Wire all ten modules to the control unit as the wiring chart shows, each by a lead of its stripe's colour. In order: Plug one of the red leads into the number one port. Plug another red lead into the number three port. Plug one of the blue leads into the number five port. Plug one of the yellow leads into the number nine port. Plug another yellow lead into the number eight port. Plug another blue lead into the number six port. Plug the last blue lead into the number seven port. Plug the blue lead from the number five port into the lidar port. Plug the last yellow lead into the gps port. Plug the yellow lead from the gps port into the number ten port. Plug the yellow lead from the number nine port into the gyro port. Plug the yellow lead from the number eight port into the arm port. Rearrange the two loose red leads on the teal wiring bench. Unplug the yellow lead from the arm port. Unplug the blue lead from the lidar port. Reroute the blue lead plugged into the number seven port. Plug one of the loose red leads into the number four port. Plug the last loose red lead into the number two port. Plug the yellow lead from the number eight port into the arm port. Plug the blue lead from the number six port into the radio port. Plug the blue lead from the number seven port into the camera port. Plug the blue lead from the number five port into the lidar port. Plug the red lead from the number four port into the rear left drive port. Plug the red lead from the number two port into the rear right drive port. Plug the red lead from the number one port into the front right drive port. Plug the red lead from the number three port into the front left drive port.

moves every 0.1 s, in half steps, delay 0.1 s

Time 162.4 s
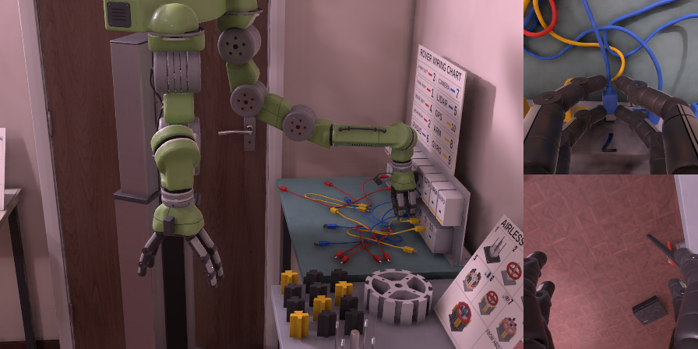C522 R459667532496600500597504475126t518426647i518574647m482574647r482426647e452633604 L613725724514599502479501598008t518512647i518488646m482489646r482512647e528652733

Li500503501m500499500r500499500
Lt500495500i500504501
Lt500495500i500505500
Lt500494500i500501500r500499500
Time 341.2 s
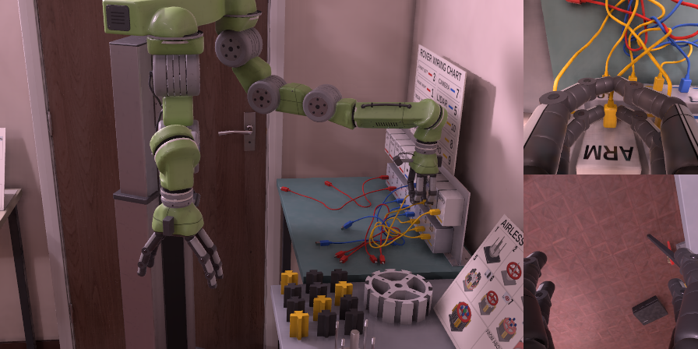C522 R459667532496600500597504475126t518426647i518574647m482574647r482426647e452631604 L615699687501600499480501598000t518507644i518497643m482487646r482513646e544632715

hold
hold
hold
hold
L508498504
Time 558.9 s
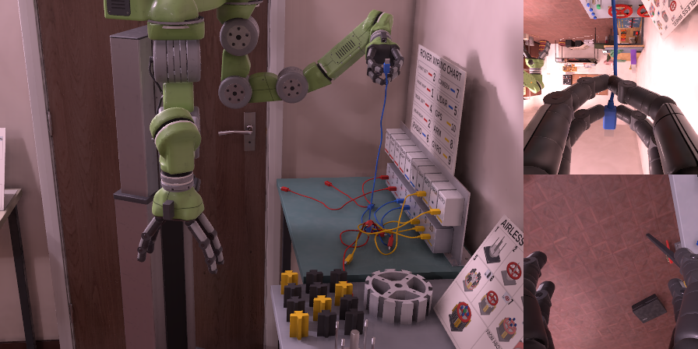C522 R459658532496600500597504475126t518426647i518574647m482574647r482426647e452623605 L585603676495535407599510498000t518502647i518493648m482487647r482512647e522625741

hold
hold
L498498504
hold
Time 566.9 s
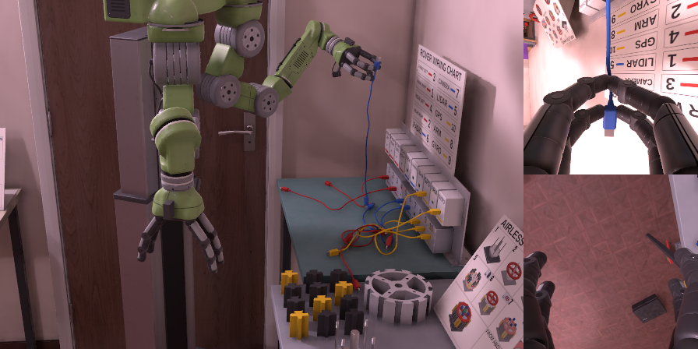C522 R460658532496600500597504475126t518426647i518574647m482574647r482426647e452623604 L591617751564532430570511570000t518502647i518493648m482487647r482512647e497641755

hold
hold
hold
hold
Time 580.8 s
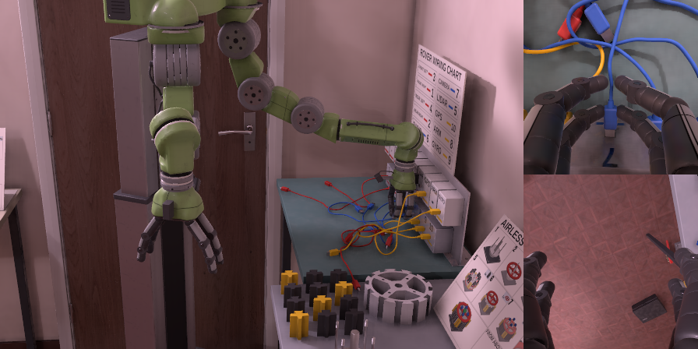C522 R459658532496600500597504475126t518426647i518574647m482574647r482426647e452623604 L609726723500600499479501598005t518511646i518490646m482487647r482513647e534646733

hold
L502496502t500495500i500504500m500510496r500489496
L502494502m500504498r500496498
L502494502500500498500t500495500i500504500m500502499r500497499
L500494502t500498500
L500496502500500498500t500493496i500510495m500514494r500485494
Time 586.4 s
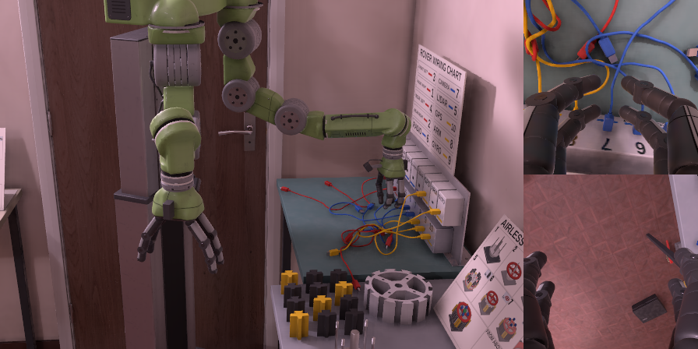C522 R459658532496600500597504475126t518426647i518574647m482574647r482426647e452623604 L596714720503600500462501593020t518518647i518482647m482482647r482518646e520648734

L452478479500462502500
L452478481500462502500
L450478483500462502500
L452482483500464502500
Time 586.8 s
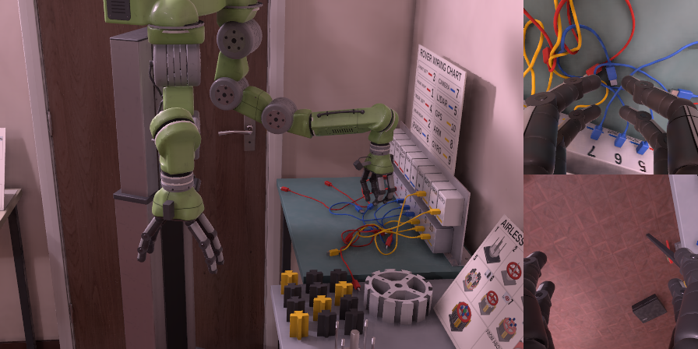C522 R460659532496600500597504475126t518426647i518574647m482574647r482426647e452623604 L585709716503600501439501579020t518518647i518482647m482482647r482518646e511646734

L454490485500464502500
L458500485500464502500
L460506487500462502500
L464512487498462500500
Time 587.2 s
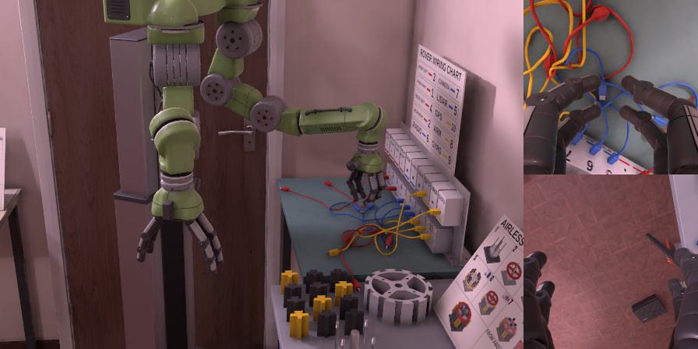C522 R459659532496600500597504475126t518426647i518574647m482574647r482426647e452623604 L575708712502600502422500563020t518518647i518482647m482482647r482518646e505646734

L466518489498464500500
L466520489500464502500
L466520489500464502500
L466522489500464500500
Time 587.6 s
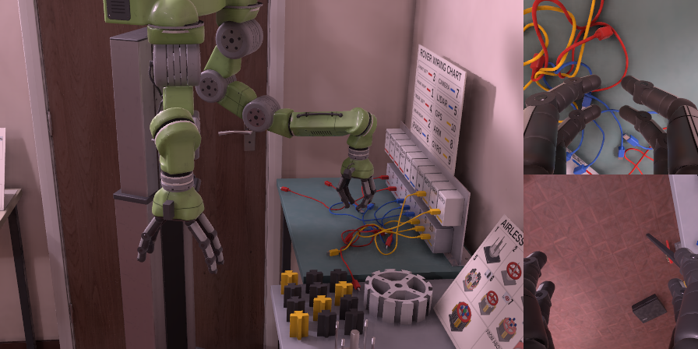C522 R459658532496600500597504475126t518426647i518574647m482574647r482426647e452623604 L566712708501600502407500536020t518518647i518482647m482482647r482518646e498646735

L466526491500464500500
L470534493498470500500
L478542496498478500500
L488544498500488500500
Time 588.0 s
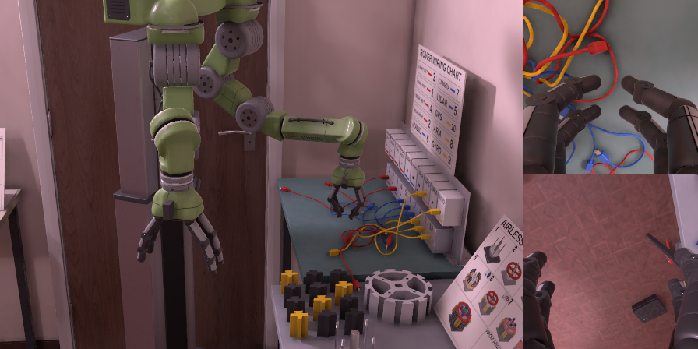C522 R459659532496600500597504475126t518426647i518574647m482574647r482426647e452623604 L559719705501600502401500514020t518518647i518482647m482482647r482518646e494648736

L494538500
L500528502
L500520502
L498514502
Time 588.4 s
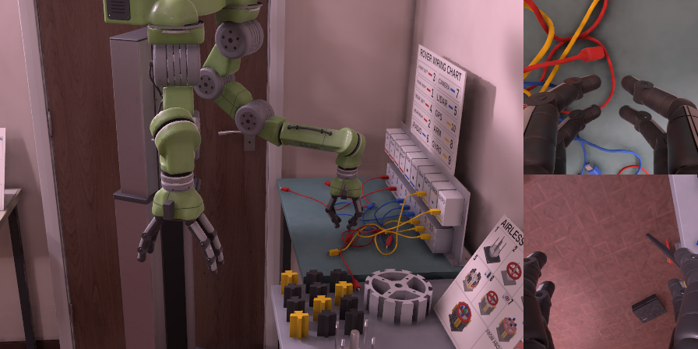C522 R460659532496600500597504475126t518426647i518574647m482574647r482426647e452623604 L559726705500600503401500512020t518518647i518482647m482482647r482518646e494649736

L498508502
hold
L500500502
hold
hold
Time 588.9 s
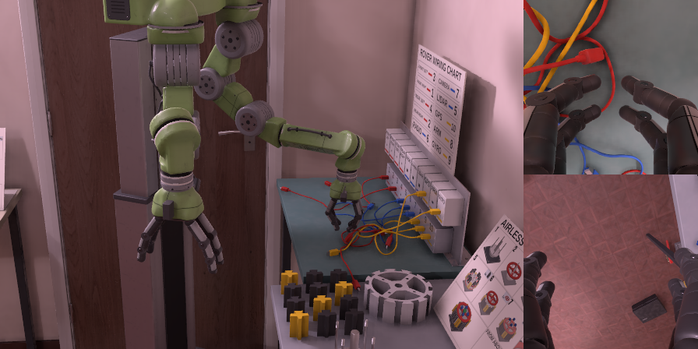C522 R459659532496600500597504475126t518426647i518574647m482574647r482426647e452623604 L559727704500600503401500513020t518518647i518482647m482482647r482518646e494650736

hold
L498500502
L498504504
L498510504
L498514502
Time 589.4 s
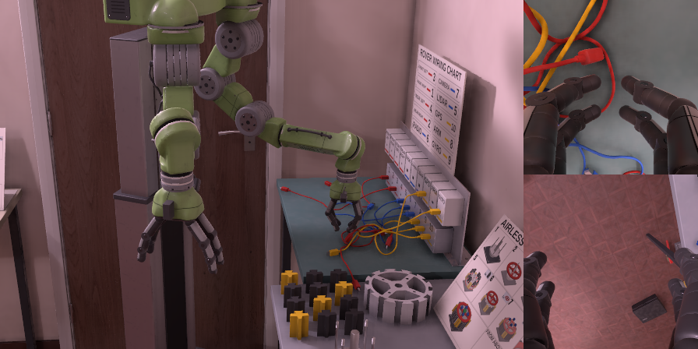C522 R459659532496600500597504475126t518426647i518574647m482574647r482426647e452623604 L559728705501600503401500513020t518518647i518482647m482482647r482518646e494651736

L498520502
L500522502
L500520504
L498518504
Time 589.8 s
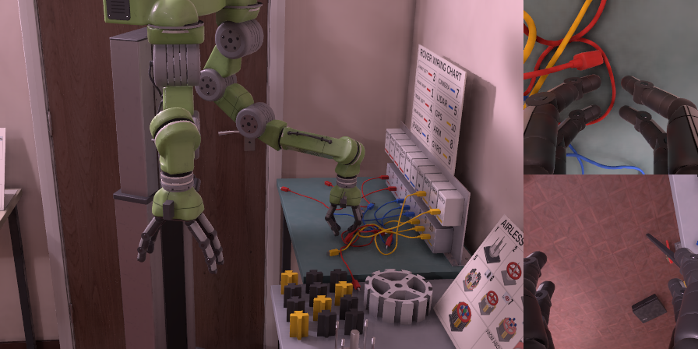C522 R459659532496600500597504475126t518426647i518574647m482574647r482426647e452623604 L559733705500600503401500513020t518518647i518482647m482482647r482518646e495652736

L498512502
L498506502
hold
hold
Lt500495500i500505500m500505500r500495500
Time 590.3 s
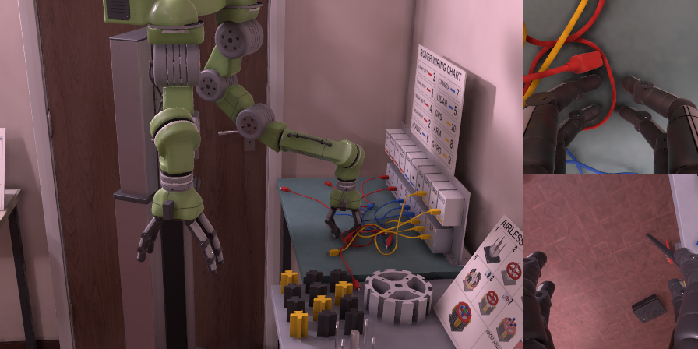C522 R459659532496600500597504475126t518426647i518574647m482574647r482426647e452623604 L559734705501600503401500513019t518518647i518482647m482482647r482518646e495652736

hold
Lt500495500i500505500m500505500r500495500
Lt500495500i500505500m500505500r500495500
Lt500495500i500505500m500505500r500495500
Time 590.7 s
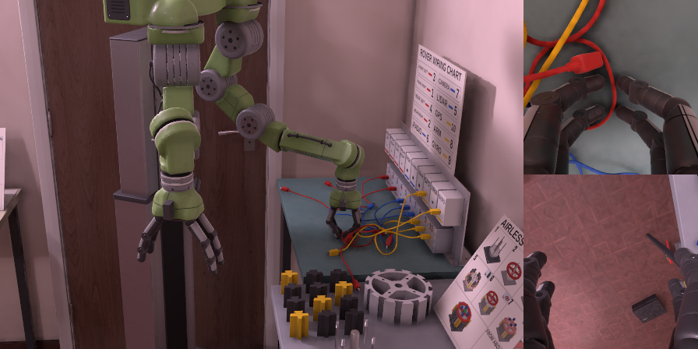C522 R459659532496600500597504475126t518426647i518574647m482574647r482426647e452623604 L559734705501600503401500513010t518513647i518487647m482486647r482513647e495652736

Lt500495500i500505500m500505500r500495500
Lt500495500i500505500m500505500r500495500
Lt500495500i500505500m500505500r500495500
Lt500494500i500506500m500506500r500494500
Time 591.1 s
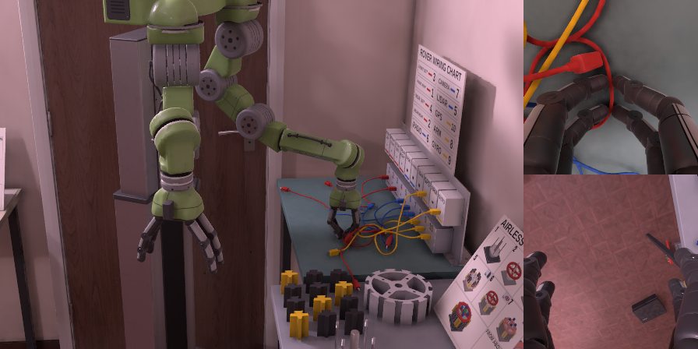C522 R459659532496600500597504475126t518426647i518574647m482574647r482426647e452623604 L559734705501600502401500513002t518508647i518490647m482491647r482508647e495652736

Lt500493499i500507499m500507499r500493499
Lt500497499i500503499m500508499r500492499
Lt500489495i500514494m500513494r500487494
Lt500477488i500530483m500530483r500471483
Lt500468479i500543469m500542468r500458468
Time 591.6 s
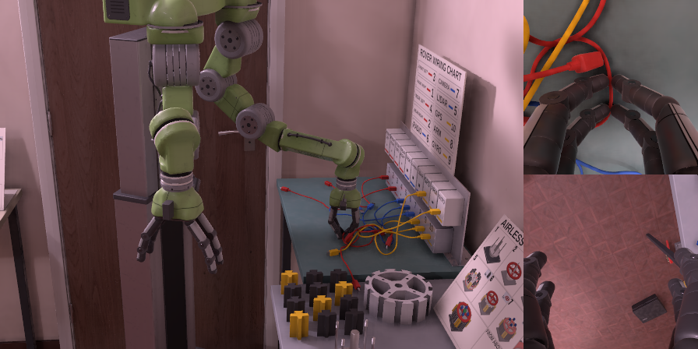C522 R459659532496600500597504475126t518426647i518574647m482574647r482426647e452623604 L559734705501600503401501513001t518507648i518491648m482492649r482507649e495652736

Lt500465476i500546465m500545464r500456464
Lm500542466r500459467
Lt501471480i500542468
L498502502500498500500m500541467
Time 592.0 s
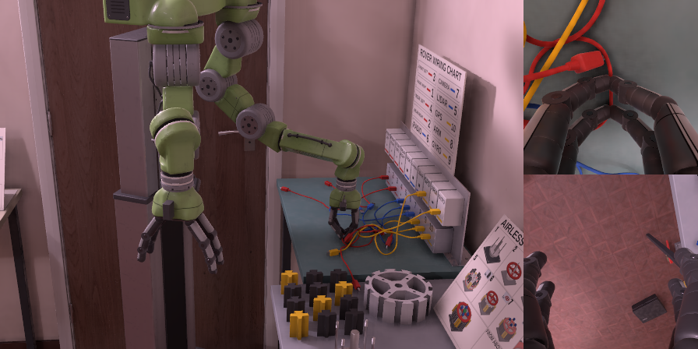C522 R459659532496600500597504475126t518426647i518574647m482574647r482426647e452623604 L559734705501600503401500513000t517502646i518495647m482496647r482504647e495652736

L494502504
L490502504502498502500
L484498506504496506500
L476496508508492510500
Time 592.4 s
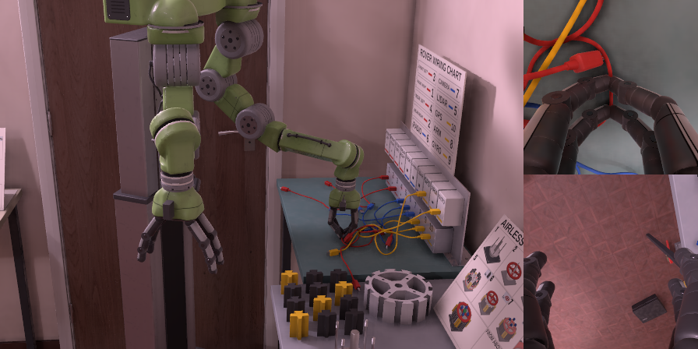C522 R459658532496600500597504475126t518426647i518574647m482574647r482426647e452623604 L558734705500600504401499511000t517502646i518495647m482496647r482504647e495652736

L468492509510490514500
L464486509512490514500
L460484513514490516500
L458484515514488516500
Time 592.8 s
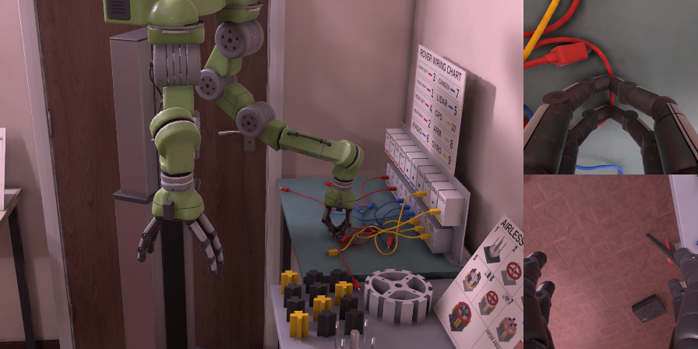C522 R459659532496600500597504475126t518426647i518574647m482574647r482426647e452623604 L550732707490599511401490504000t517502646i518495647m482496647r482504647e495649735

L458484515514488516500
L458484515516490518500
L460486515516490518500
L460486515516488516500
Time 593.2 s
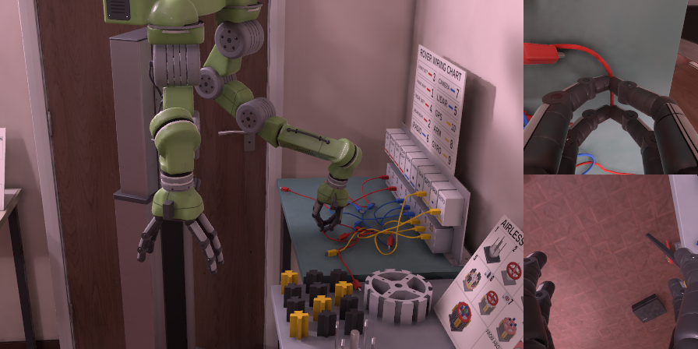C522 R459658532496600500597504475126t518426647i518574647m482574647r482426647e452623604 L542728709479596520402480495000t517502646i518495647m482496647r482504647e495647734

L460488515514488514500
L460488517514490514500
L466490517512492512500
L474492512510494510500
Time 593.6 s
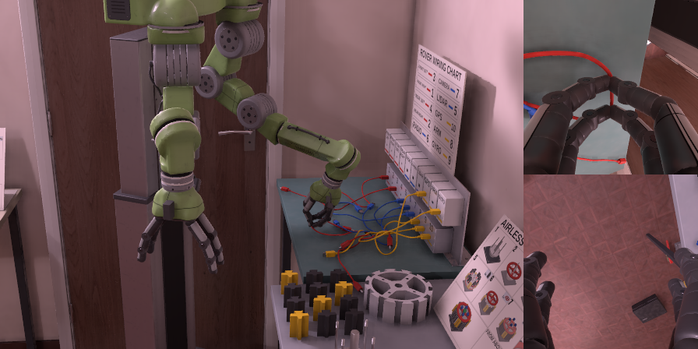C522 R459659532496600500597504475126t518426647i518574647m482574647r482426647e452623604 L532724713467590529406470483000t517502646i518495647m482496647r482504647e496642733

L480496510506496508500
L488496506504496506500e500502498
L494498504e500506500
hold
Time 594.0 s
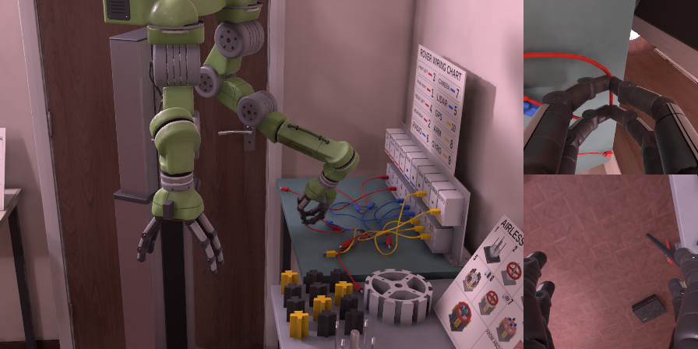C522 R459659532496600500597504475126t518426647i518574647m482574647r482426647e452623604 L528723714461587531408467479000t517502646i518495647m482496647r482504647e496642733

hold
hold
L496500504
L492500504502500500500
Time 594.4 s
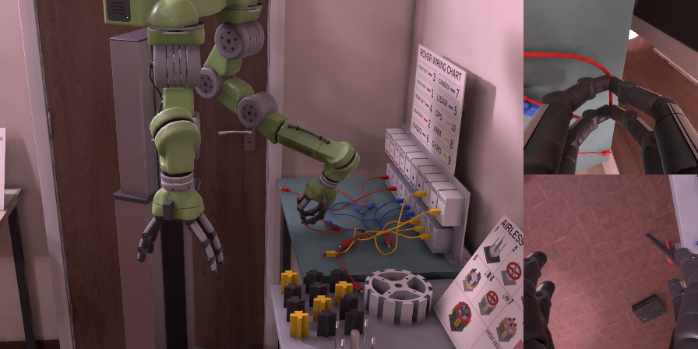C522 R459658532496600500597504475126t518426647i518574647m482574647r482426647e452623604 L528723714461587532408467479000t517502646i518495647m482496647r482504647e496642733

L486500506504500502500
Re500498500 L482500510504498504500e494504502
Re500496500 L476500512506498504500e490508506
L470500513506496506500e490504504
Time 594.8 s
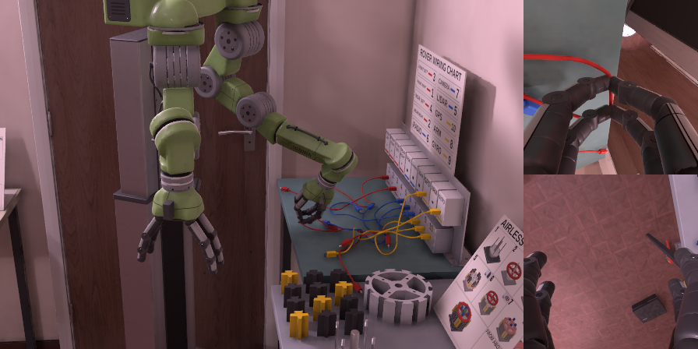C522 R460659532496600500597504475126t518426647i518574647m482574647r482426647e452623605 L524723715459585534409466477000t517502646i518495647m482496647r482504647e495643734

L468498513508496506500
L468498513508496506500
L468500513508496506500e492498504
Re500498500 L468500515508496508500e490506506
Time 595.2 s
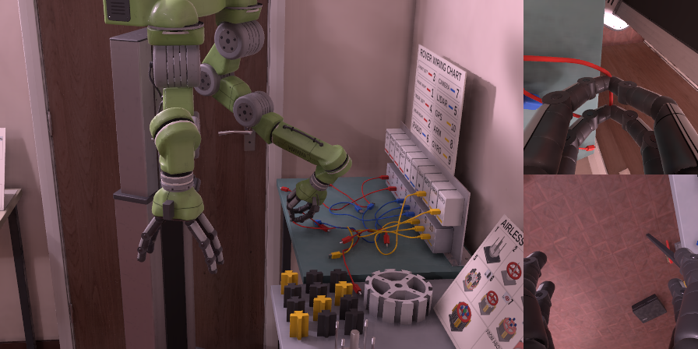C522 R459659532496600500597504475126t518426647i518574647m482574647r482426647e452623605 L518722718455581538411463472000t517502646i518495647m482496646r482504647e493642735

L468500515508496508500
L468500515508496506500
L466500515508496506500
L468500515506496506500
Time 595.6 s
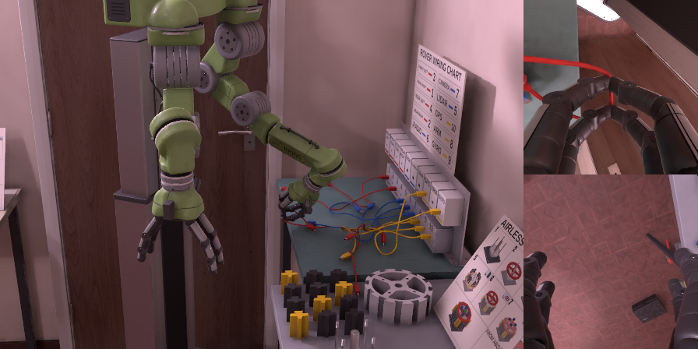C522 R459658532496600500597504475126t518426647i518574647m482574647r482426647e452622605 L511721720450577541414461467000t517502646i518495647m482496646r482504647e491642736

L472500513506496506500
L480498510506496504500
L486500508
L490500506502500502500
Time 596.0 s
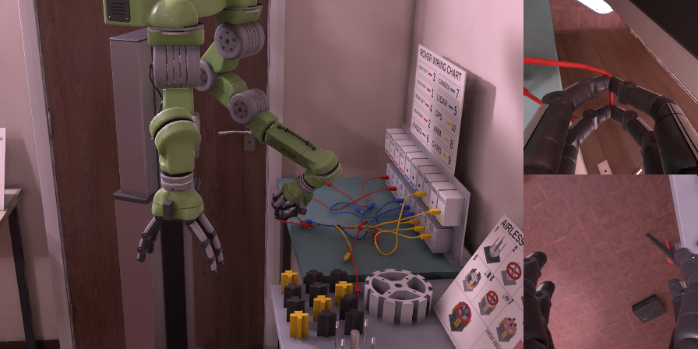C522 R459659532496600500597504475126t518426647i518574647m482574647r482426647e452622605 L507721722447573543416461463000t517502646i518495647m482496646r482504647e490641736

L494500504
hold
hold
hold
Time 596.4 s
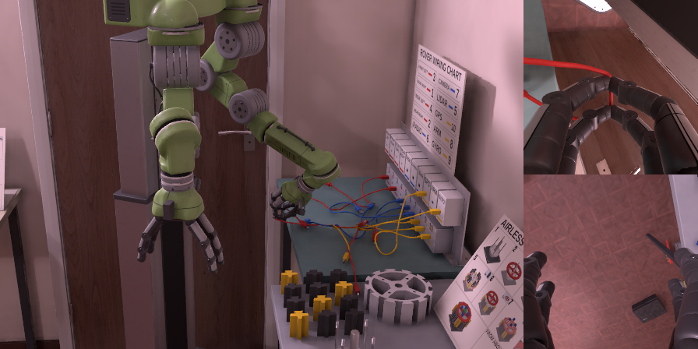C522 R459659532496600500597504475126t518426647i518574647m482574647r482426647e452622605 L506721722447573543416460463000t517502646i518495647m482496646r482504647e490641736

hold
hold
L496500498
L494500492498498498500
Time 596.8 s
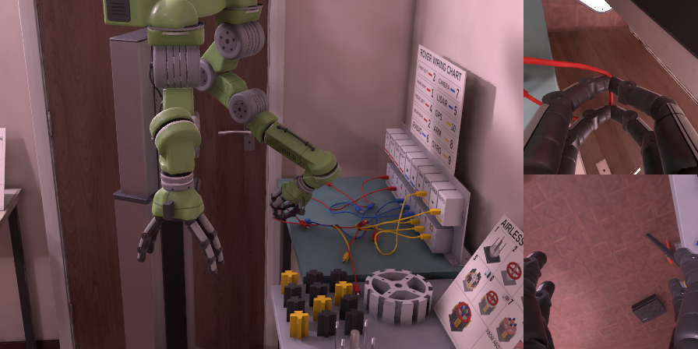C522 R459659532496600500597504475126t518426647i518574647m482574647r482426647e452622605 L506721722447573543416460463000t517502646i518495647m482496646r482504647e490641736

L492502484
L490504476496498496500
L487506464496498494500
L485508456494496492500
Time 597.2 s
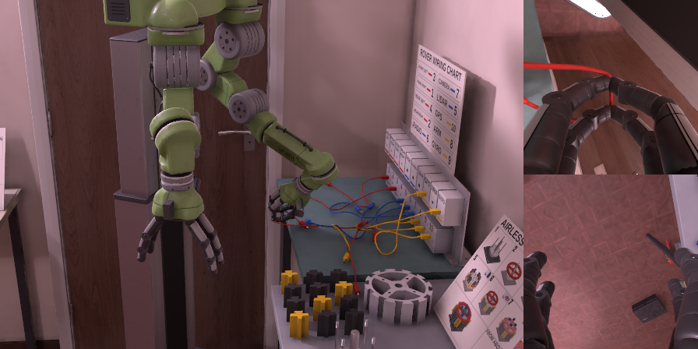C522 R459658532496600500597504475126t518426647i518574647m482574647r482426647e452622605 L504722716449576541415462463000t517502646i518495647m482496646r482504647e490641736

L485508452494496492500
L485506452494496492500
L483506452494496492500
L485506452492496490500
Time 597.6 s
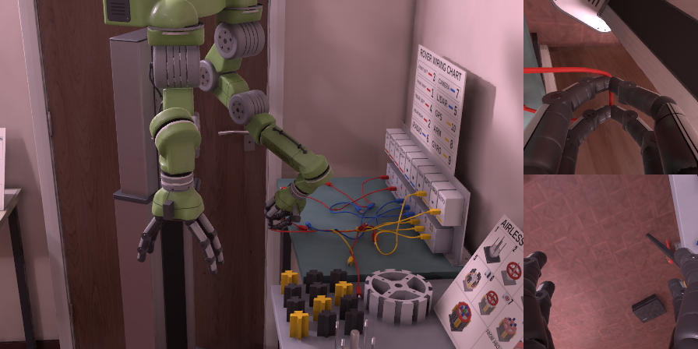C522 R459659532496600500597504475126t518426647i518574647m482574647r482426647e452622605 L501724705452580536414466462000t517502646i518495647m482496646r482504647e490641734

L485506452492496490500
L485506450492496492500
L487506450490498492500
L489506452490498490500
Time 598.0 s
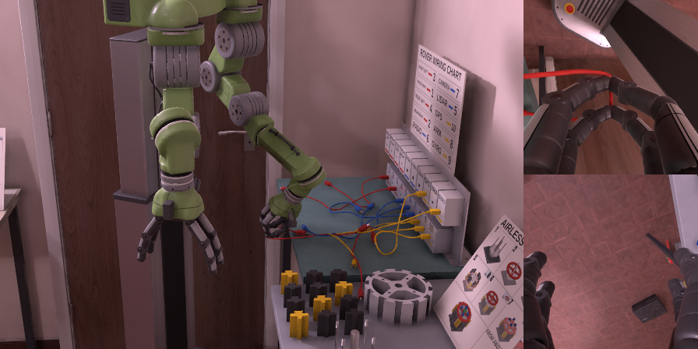C522 R459658532496600500597504475126t518426647i518574647m482574647r482426647e452622605 L499726694457585531413470462000t517502646i518495647m482496646r482504647e490642732

L489504452490496490500
L489504452492496492500
L491504460492498492500
L493504468494498494500
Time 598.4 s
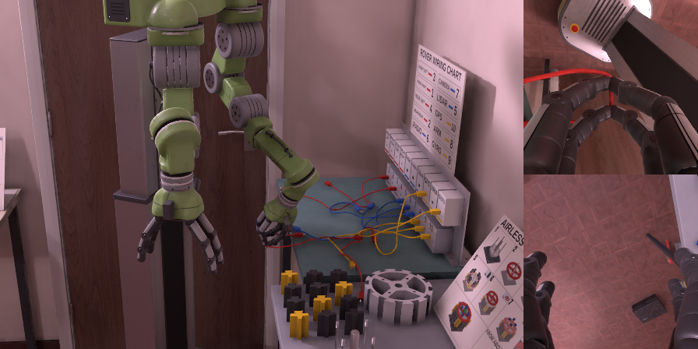C522 R459659532496600500597504475126t518426647i518574647m482574647r482426647e452622605 L497728683462589525411473462000t517502646i518495647m482496646r482504647e490643729

L496502480496498496500
L496500488496498496500
hold
hold
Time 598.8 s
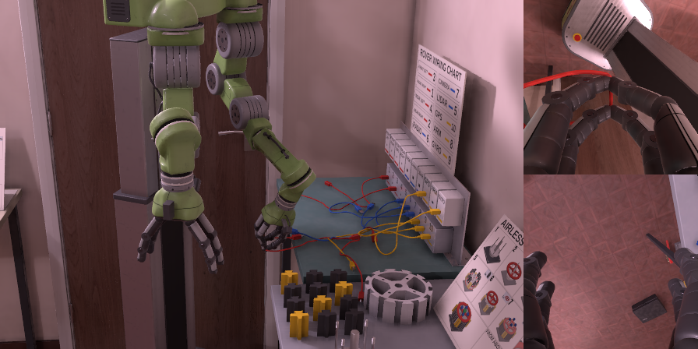C522 R459659532496600500597504475126t518426647i518574647m482574647r482426647e452622605 L497729679464591523411475461000t517502646i518495647m482496646r482504647e490643729

hold
L496500502
L494500500
L488498500498500502500e496508506
L482498500
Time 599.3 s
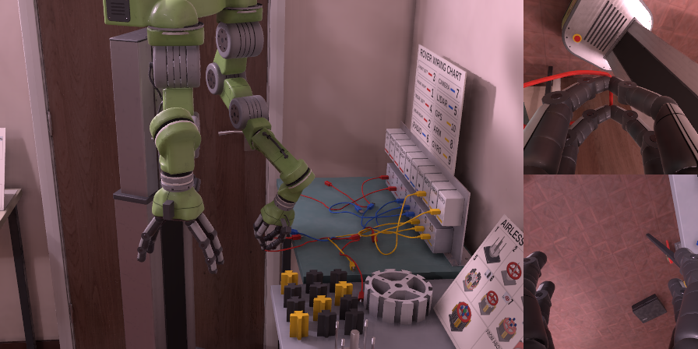C522 R459659532496600500597504475126t518426647i518574647m482574647r482426647e452622605 L496729679464591523411475461000t517502646i518495647m482496646r482504647e489644729

L476498500498500504500
L472498501498500506500
L470498501498498506500
L468498499496498506500
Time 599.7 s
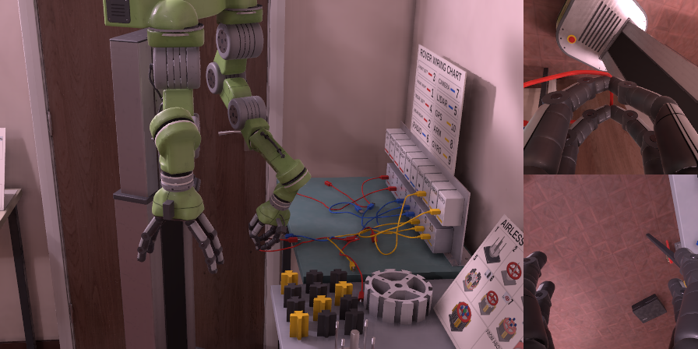C522 R459658532496600500597504475126t518426647i518574647m482574647r482426647e452623605 L491728679461590521412471461000t517502646i518495647m482496646r482504647e488644731

L468498497
L470498499498500506500
L470498499498498506500
L468498499496498506500
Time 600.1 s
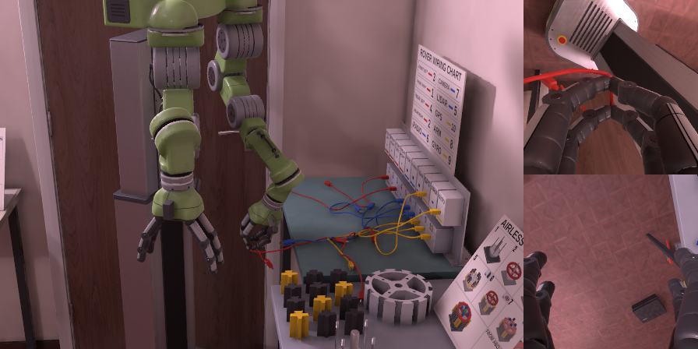C522 R459659532496600500597504475126t518426647i518574647m482574647r482426647e452623605 L485728678459589520413468461000t517502646i518495647m482496646r482504647e487644732

L468498499496498506500
L468498499496500506500
L470498499496500506500
L472498499498500506500
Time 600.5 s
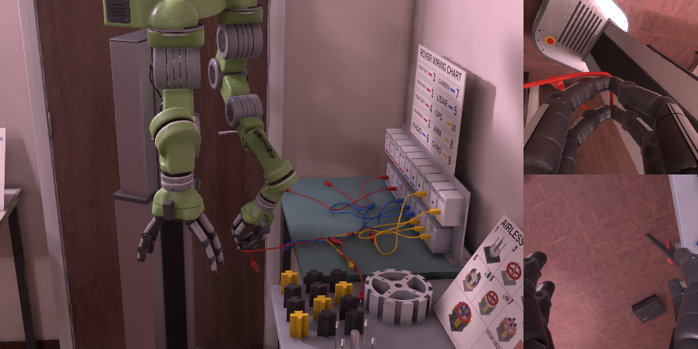C522 R459658532496600500597504475126t518426647i518574647m482574647r482426647e452623605 L478727677454587517415463461000t517502646i518495647m482496646r482504647e486644734

L474498498498500504500
L478498498498500504500
L484498500
L488500502498500502500
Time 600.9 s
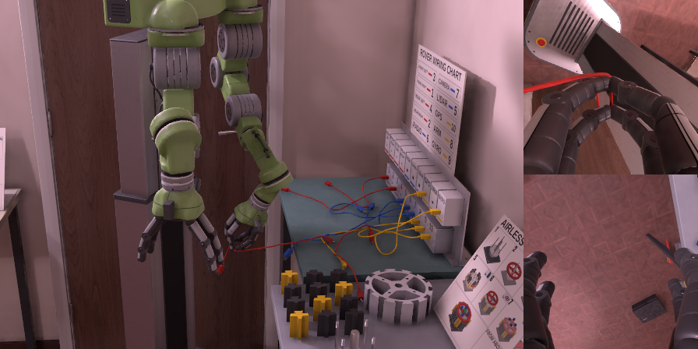C522 R460659532496600500597504475126t518426647i518574647m482574647r482426647e452623605 L473727676452586516417461461000t517502646i518494647m482496646r482504647e485643735

L492500502
hold
hold
hold
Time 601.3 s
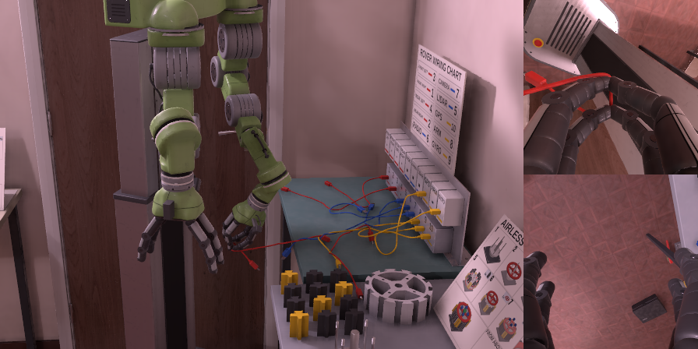C522 R460658532496600500597504475126t518426647i518574647m482574647r482426647e452623605 L472727676452586515417460461000t517502646i518494647m482496646r482504647e485643735

hold
hold
hold
hold
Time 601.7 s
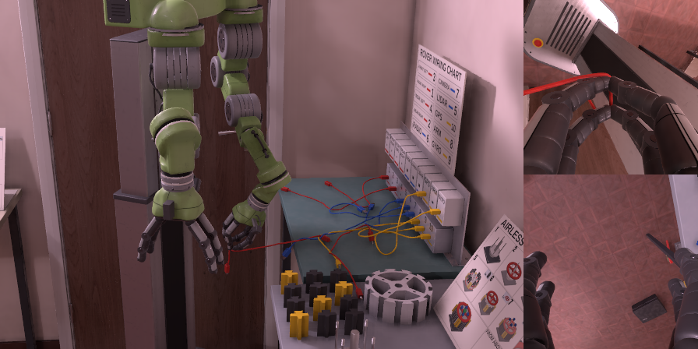C522 R460659532496600500597504475126t518426647i518574647m482574647r482426647e452623605 L472727676451586515417460461000t517502646i518494647m482496646r482504647e485643735

hold
hold
hold
hold
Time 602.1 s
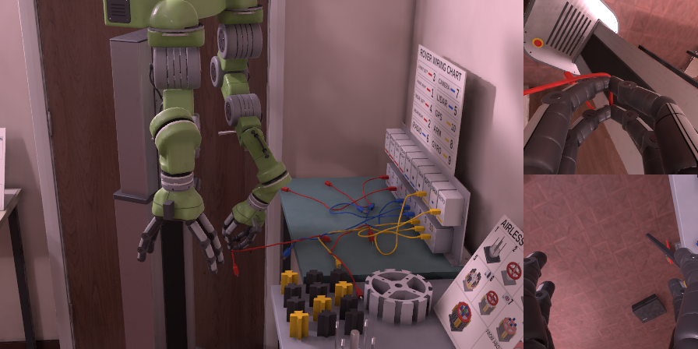C522 R460658532496600500597504475126t518426647i518574647m482574647r482426647e452623605 L472727676451586515417460461000t517502646i518494647m482496646r482504647e485643735

hold
hold
L498498502
L498494502500500502500
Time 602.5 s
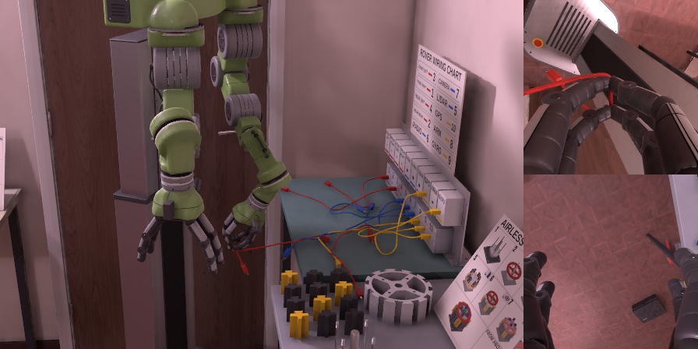C522 R460658532496600500597504475126t518426647i518574647m482574647r482426647e452623605 L472727676451586515417460461000t517502646i518494647m482496646r482504647e485643735

L496486504
L496482506
L496476506498500502500
L498470506498500504500
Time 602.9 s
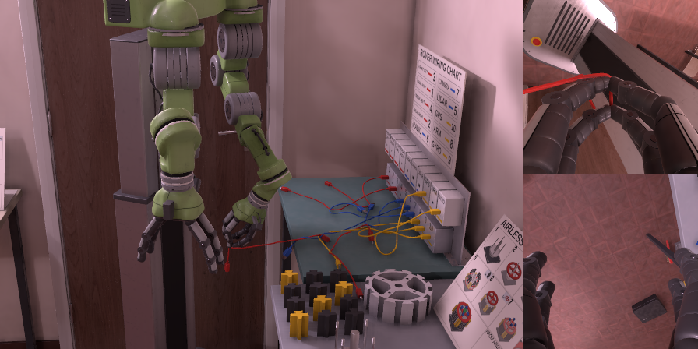C522 R460659532496600500597504475126t518426647i518574647m482574647r482426647e452623605 L472724676451586515417459461000t517502646i518494647m482496646r482504647e485642736

L498466506498500504500
L498466506498500504500
L498466506498500504500
L496466508498500504500
